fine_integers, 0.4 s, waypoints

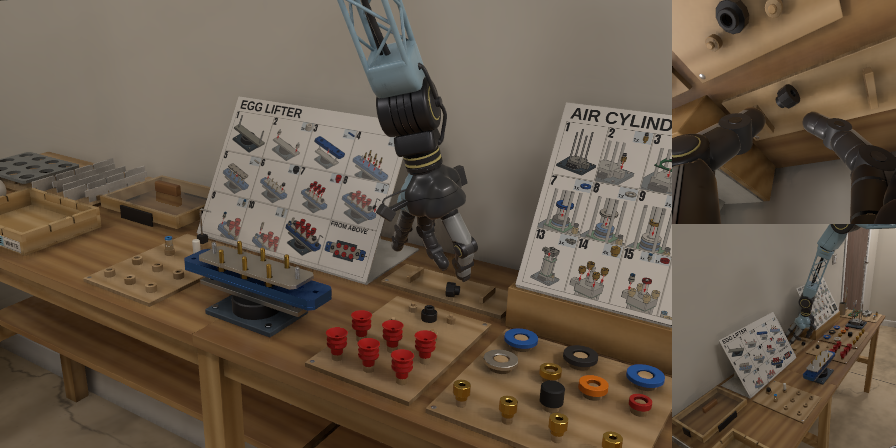R 818 -253 851, 17 -23 -96, 53 84 -10, 36, tips 0 -31 176, 30 125 157, 0 29 178, -30 125 157. Base. Camera -279 -722 1381, 79 50 -36, 53 -85 -1
81776,-25266,85113,7921,27881,-2509,3611,0,-3063,17614,3034,12489,15686,0,2877,17805,-3034,12488,15651,0,0,0

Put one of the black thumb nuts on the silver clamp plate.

81747,-24884,85241,13258,24445,-3687,3647,0,-3164,17614,3034,12490,15636,0,2907,17812,-3034,12494,15644,1,0,-3
